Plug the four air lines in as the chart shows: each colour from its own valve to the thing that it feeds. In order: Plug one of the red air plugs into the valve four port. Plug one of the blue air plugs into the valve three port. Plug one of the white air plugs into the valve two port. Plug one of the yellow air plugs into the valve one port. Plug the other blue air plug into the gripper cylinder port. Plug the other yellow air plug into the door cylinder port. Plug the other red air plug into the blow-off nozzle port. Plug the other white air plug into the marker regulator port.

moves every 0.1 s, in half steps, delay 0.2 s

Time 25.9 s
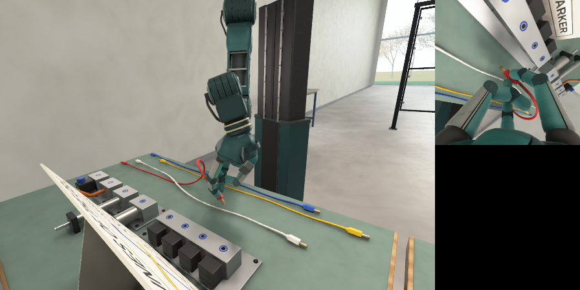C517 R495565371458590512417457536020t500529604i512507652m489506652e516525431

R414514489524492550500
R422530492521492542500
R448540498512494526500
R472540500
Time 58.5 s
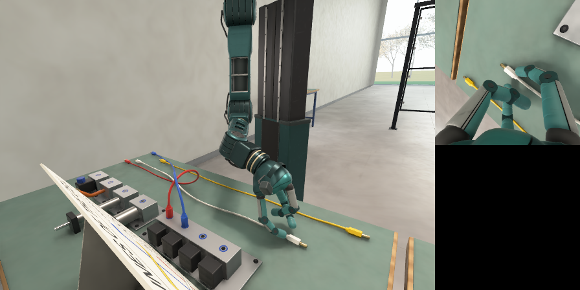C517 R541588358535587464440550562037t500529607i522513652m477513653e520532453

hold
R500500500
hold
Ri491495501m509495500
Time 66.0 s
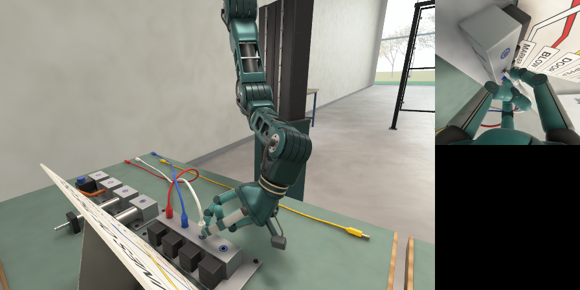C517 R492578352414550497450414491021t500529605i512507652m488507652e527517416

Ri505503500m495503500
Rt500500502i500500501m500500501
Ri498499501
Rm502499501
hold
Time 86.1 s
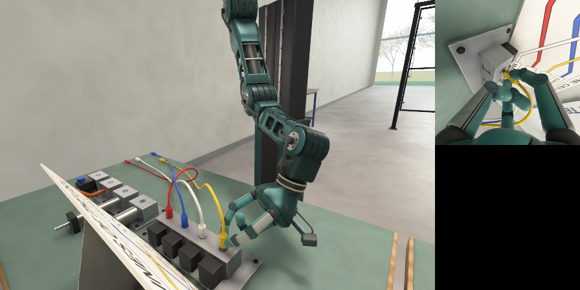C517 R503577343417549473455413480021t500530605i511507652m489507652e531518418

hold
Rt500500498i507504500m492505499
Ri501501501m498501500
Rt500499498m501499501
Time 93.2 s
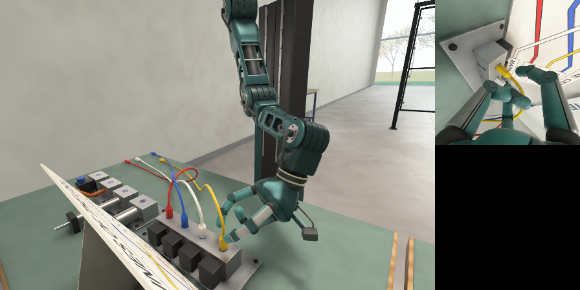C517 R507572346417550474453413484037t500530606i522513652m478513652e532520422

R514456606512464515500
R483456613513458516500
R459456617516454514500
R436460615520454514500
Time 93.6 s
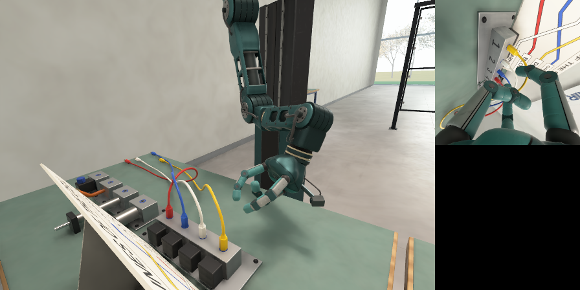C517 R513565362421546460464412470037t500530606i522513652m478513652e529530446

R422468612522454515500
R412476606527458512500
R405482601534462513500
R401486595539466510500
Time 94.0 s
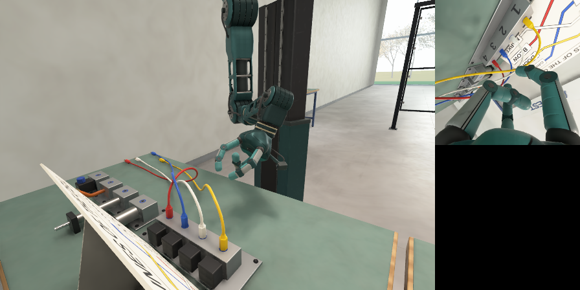C517 R500557385434547442485415449037t500530606i522513652m478513652e520532474

R396494589543468510500
R398500586548472507500
R400504586551474506500
R405504595554476503500
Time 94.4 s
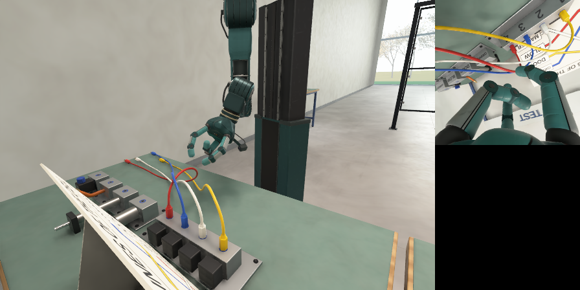C517 R480555404446560441505433426037t500530606i522513652m478513652e528531485

R412504604555476501500
R426504613553478501500
R434502620551480500500
R441502625549480501500
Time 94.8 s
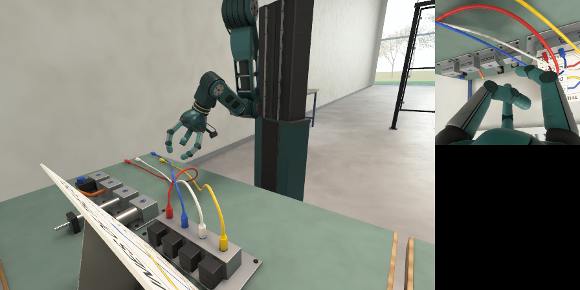C517 R460557427456580460523467409037t500530606i522513652m478513652e533532476

R443502624549480501500
R445502625549478499500
R447500625549478499500
R449502626548480498500
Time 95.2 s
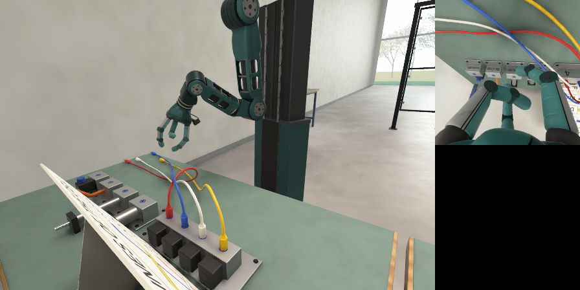C517 R450557449460589479536494407037t500530606i522513652m478513652e533532471

R449502624548480498500
R449504626548478498500
R449506626548478498500
R448514623545480500500
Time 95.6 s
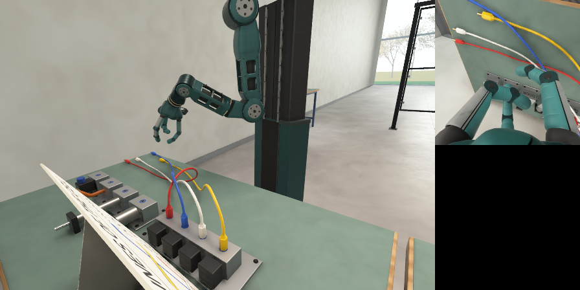C517 R440558475464593502550522416037t500530606i522513652m478513652e530533466

R445524620543482499500
R446536610537484499500
R449550596530486499500
R460552568519492501500
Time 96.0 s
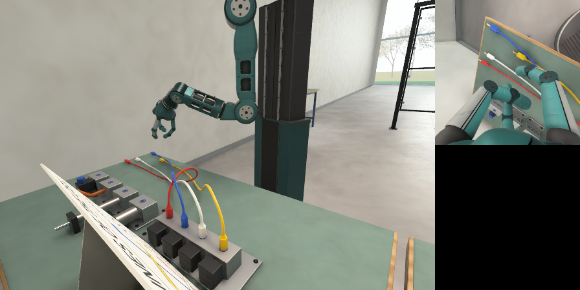C517 R429561500464590524562543434037t500530606i522513652m478513652e524533465

R470548540510496502500
R483532517
R493514506
R497502501
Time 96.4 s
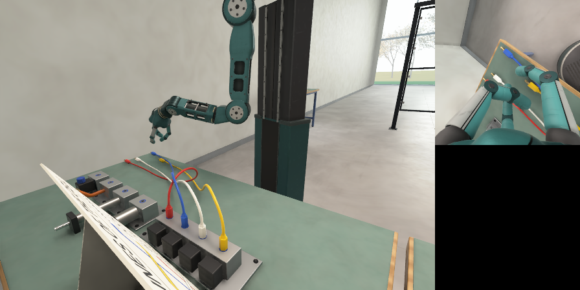C517 R422571513463587532566549443037t500530606i522513652m478513652e518533467

R499500502
hold
hold
hold
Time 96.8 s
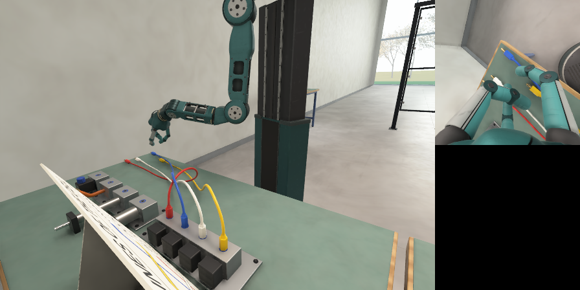C517 R421572513462587533565550443037t500530606i522513652m478513652e518533467

R495512509500502500500
R487528519500506500500
R477546532500510500500
R470558540502510501500
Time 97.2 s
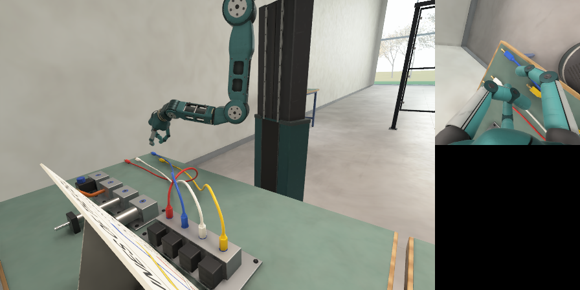C517 R421574514463587533565550442037t500530606i522513652m478513652e516533467

R471558538502510501500
R477550532
R484536520500504500500
R491524512
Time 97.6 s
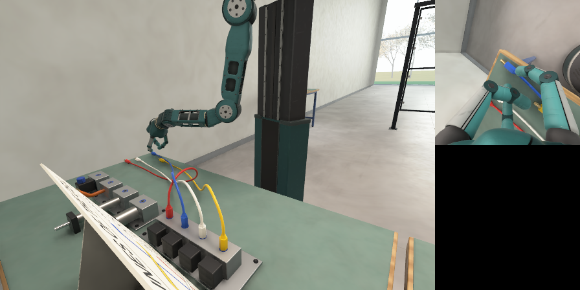C517 R415585522465586536560550438037t500530606i522513652m478513652e507531471

R497512503
R499504502
hold
hold
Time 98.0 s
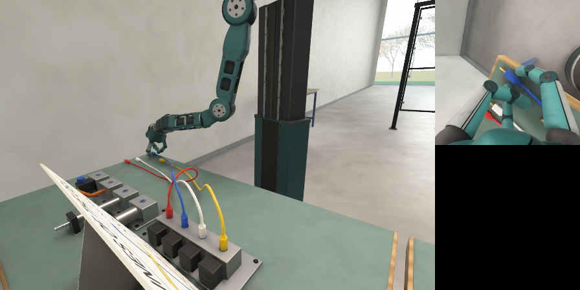C517 R413590524466586537560550438037t500530606i522513652m478513652e504531472

Ri491495500m508495500
Ri488493498m512493498
Ri488493497m513493497
Ri487492495m513492495
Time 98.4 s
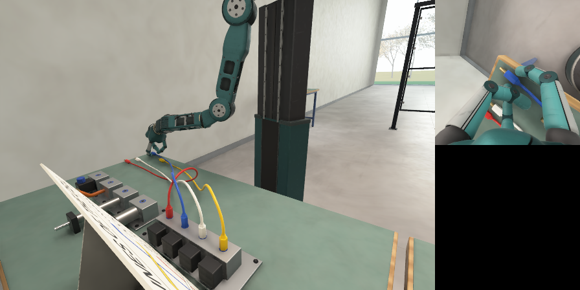C517 R413589524465586536560550438028t500530606i516509652m484509652e504531472

Ri487492494m514492493
Ri486492493m515492492
hold
Rt500500499
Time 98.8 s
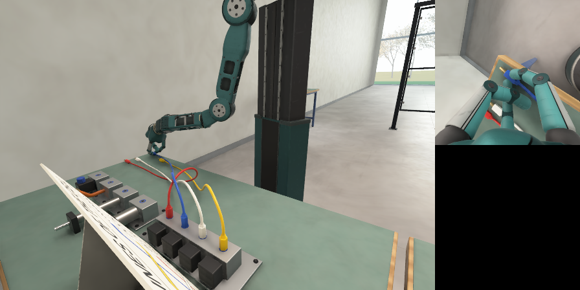C517 R413589524465586536560550438021t500530606i512507652m489507652e504531472

Rt500499498
hold
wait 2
R507486494
R513468481498500499500
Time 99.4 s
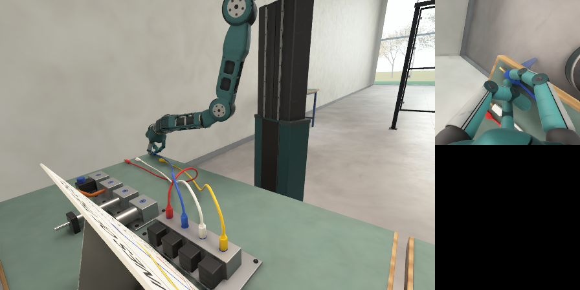C517 R414589524466587536560550438020t500529604i511507652m489506652e504531472

R520454456491504497500
R524452430482506491500
R524456400471510487500
R525462381464512482500
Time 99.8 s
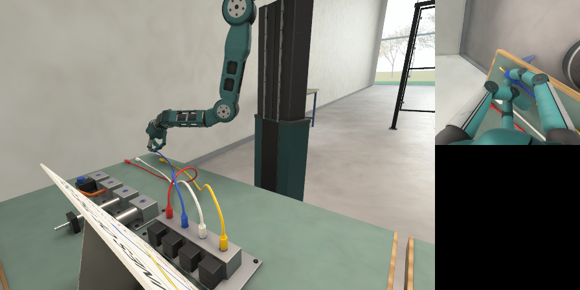C517 R418580513470590530560543432020t500529604i511507652m489506652e510532469

R524468372456512480500
R522472372455512479500
R522474372453512476500
R522476372453514476500
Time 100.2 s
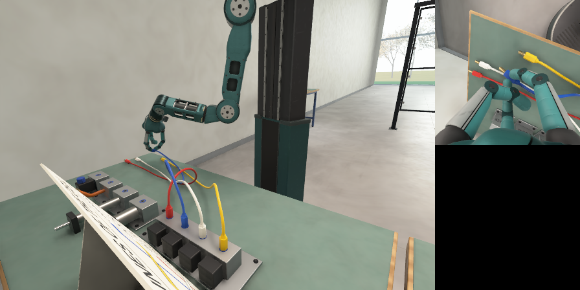C517 R423574487484599504557513419020t500529604i511507652m489506652e509532467

R523478370453514476500
R523480370453514476500
R523480370451512476500
R522480372452512474500
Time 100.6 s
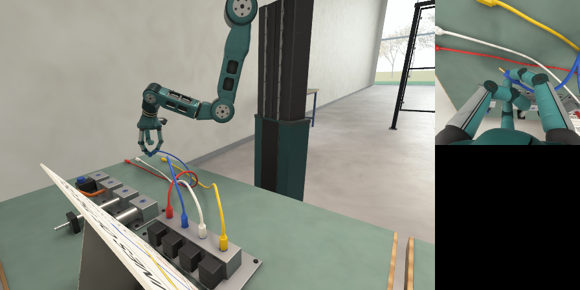C517 R429570460498596474548478415020t500529604i511507652m489506652e502531465

R522482372454512474500
R522482372454514474500
R525486370454514474500
R523488370454514474500
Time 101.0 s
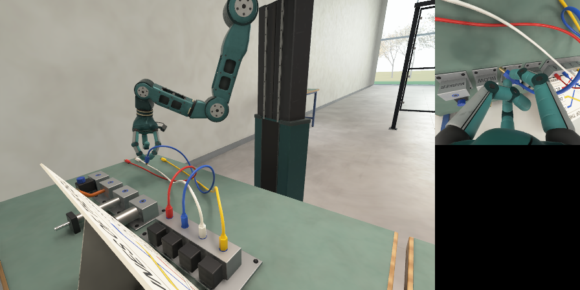C517 R434566436509585448537448423020t500529604i512507652m489506652e497529462

R524496368456514475500
R524504372459514474500
R522520384463512478500
R518534406470510483500
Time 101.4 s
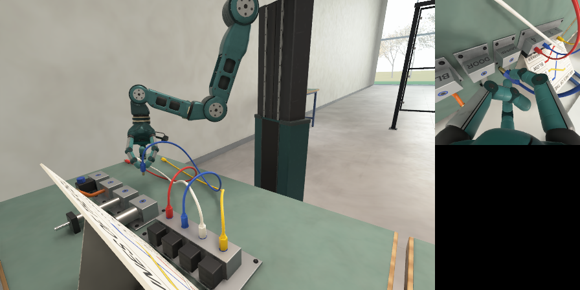C517 R439565408517563424519422440020t500529604i512507652m489506652e495528459

R512542438483506489500
R505540470
R500526489
R499512497
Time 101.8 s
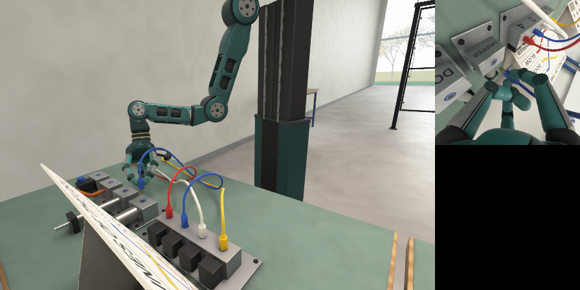C517 R442572394519550416510414451020t500529604i512507652m489506652e495528456

hold
hold
hold
R498506499
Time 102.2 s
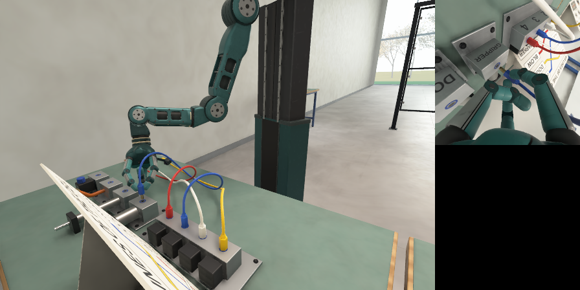C517 R442573394518550416510414450020t500529604i512507652m489506652e496528456

R498512499501500498500
R498512499
R498508499
R498506499
R500508500
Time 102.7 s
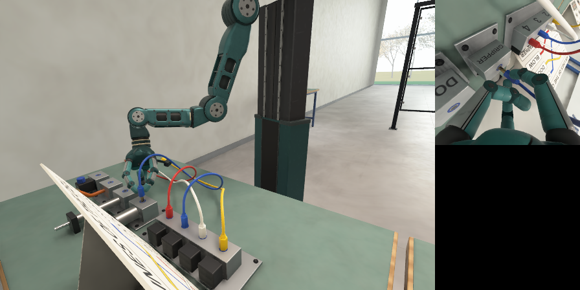C517 R442575394519550416509414450020t500529604i512507652m489506652e495528456

R499510502
R499512502
R500514500
R500514500
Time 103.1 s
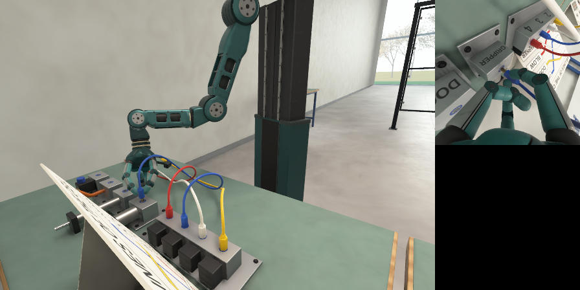C517 R442576394519550416509414451020t500529604i512507652m489506652e494528456

R501510498
hold
hold
hold
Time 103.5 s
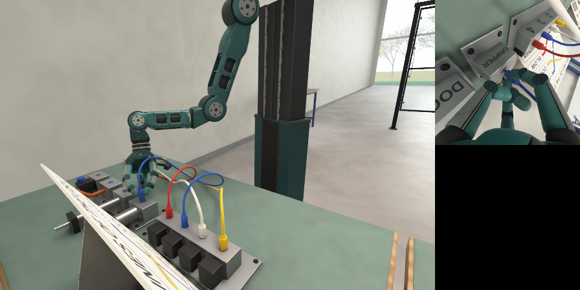C517 R442578394519550415509413451020t500529604i512507652m489506652e494528456

R500506500500502504500
R502506501501502509500
R502510501501500509500
R500514500
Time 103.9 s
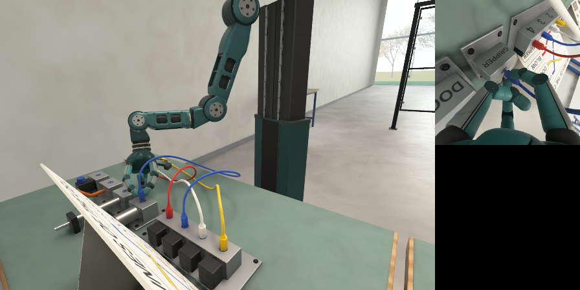C517 R442578394517550415511413451020t500529604i512507652m489506652e496528456

hold
hold
hold
hold
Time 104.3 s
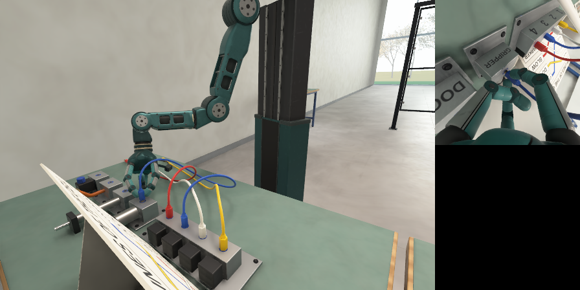C517 R442579394516550415514414452020t500529604i512507652m489506652e496528457

hold
hold
hold
hold
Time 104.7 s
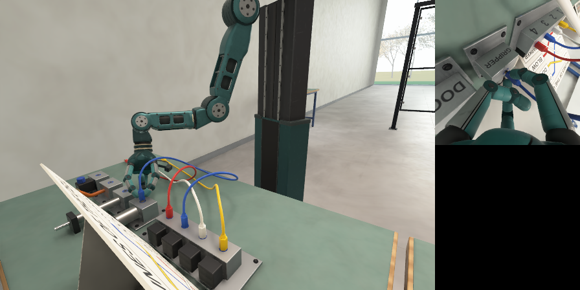C517 R442579394516550415514414452020t500529604i512507652m489506652e496528457

hold
hold
hold
hold
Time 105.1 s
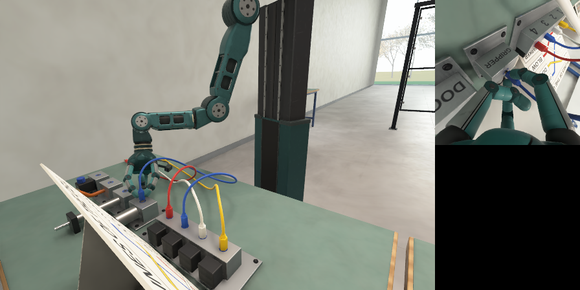C517 R442579394516550415514414452020t500529604i512507652m489506652e497528457

R500508500t500500501i507504500m491505500
Rt500501501i508505499m492505499
Rt500501502
Ri505503500m494503500
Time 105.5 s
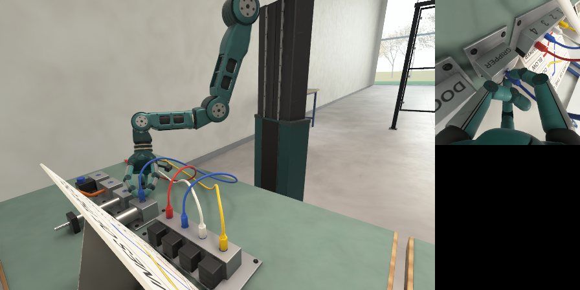C517 R442579394516551415513414451023t500529605i514508651m487508651e497529457

Ri500500501m499501501
Rt500499498i498499501m501499501
Rm502499501
Rm502499501
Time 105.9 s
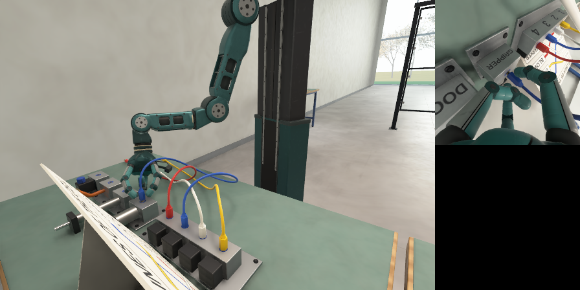C517 R442580394516551415513414451033t500530606i519511652m480511651e497529457

hold
hold
Rt500501501
hold
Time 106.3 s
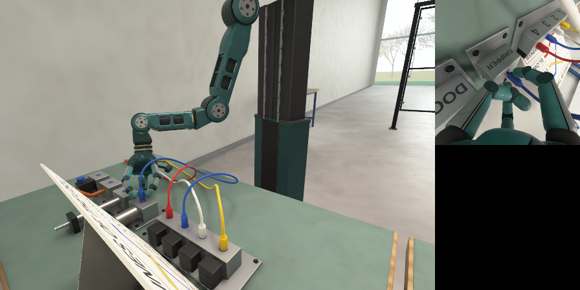C517 R442580394516551415513414451030t500529605i518510652m483510653e497529457

R500498500t500501502
R501490498499502497500t500500501
R501478496500504496500
R503474493500504494500
R506476489500504496500
R503486491499502497500
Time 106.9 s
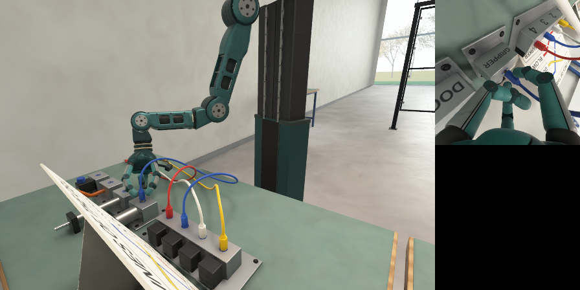C517 R442576393515551415510414450030t500530606i518510652m483510653e497529456

hold
hold
R500500500
Ri492495501m509495500
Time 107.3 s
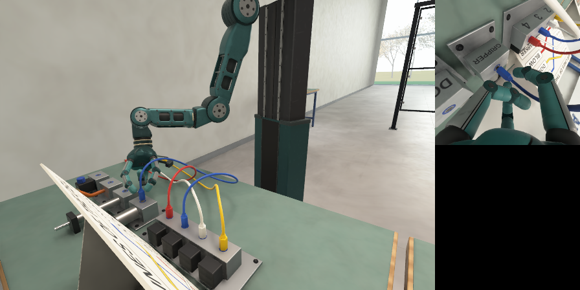C517 R442574392515550415509413451030t500529606i518510652m483510653e497529456

Ri488493497m512493496
Ri487493496m513492495
Ri485491492m515491492
Ri483490489m516491490
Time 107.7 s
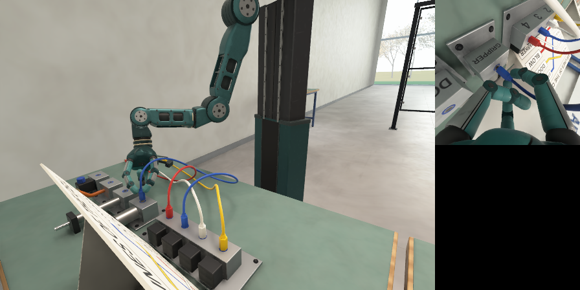C517 R443574392515550415509413451021t500530606i512507653m488507652e497529456

Rm516491489
hold
Rt500500499m515491490
hold
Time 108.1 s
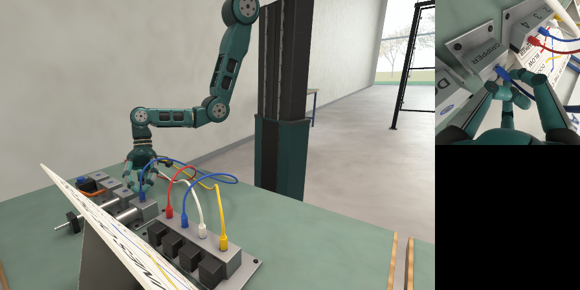C517 R443574392515550415509413451019t500529606i511506652m490506651e497529456

hold
R500504500
R501506496
R501510498
R501514498
R500516500501500498500
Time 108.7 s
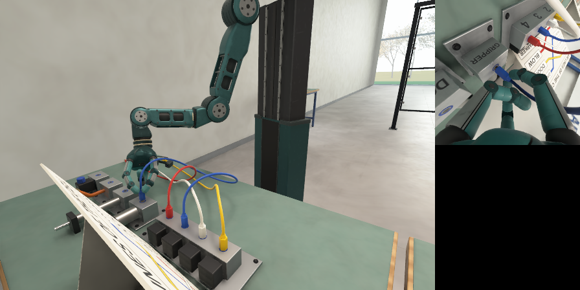C517 R443574391515549414509413451019t500529605i510506651m490506651e497528456

R502520501
R502522501
R502522501
R500516500
